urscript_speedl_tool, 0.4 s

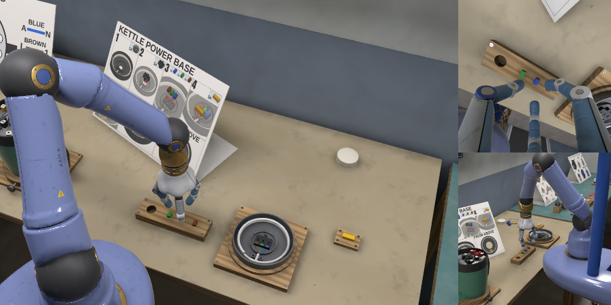R -111 1038 758, 0 100 0, 94 0 -35, 40, tips 0 -28 147, 24 14 147, -24 14 147. Base. Camera 1117, 1 74 67, 100 -1 0

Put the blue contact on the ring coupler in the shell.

speedl(in_tool([-0.001, -0.009, 0.059, -0.01, 0.00, 0.02]), a=5)
rq_move(183)
set_thumb([0.000, 0.000, 0.000])
set_index([0.000, 0.000, 0.000])
set_middle([0.000, 0.000, 0.000])
set_base([0.000, 0.000, 0.000])
